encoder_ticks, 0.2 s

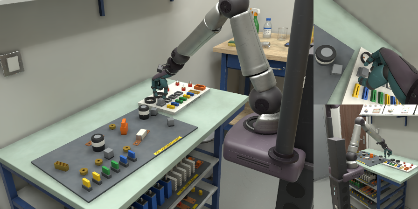R joints -7 22 -17 109 32 14 -30, 566 -50 81, 0 0 -100, 99 -11 0, 20, tips 15 22 124, 15 72 126, 6 43 74, -10 40 66, -21 39 60. Torso joints 657. Base. Camera -256 1037 654, 56 -72 -41, -80 -60 -4
1972,2303,1850,3293,2418,2204,1705,20,15,22,124,15,72,126,6,43,74,-10,40,66,-21,39,60,657,0,0,2048

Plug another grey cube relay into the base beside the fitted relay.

1698,2289,1625,3346,2274,2194,1999,21,15,22,125,15,72,126,6,43,74,-10,40,65,-21,39,60,657,0,0,2048
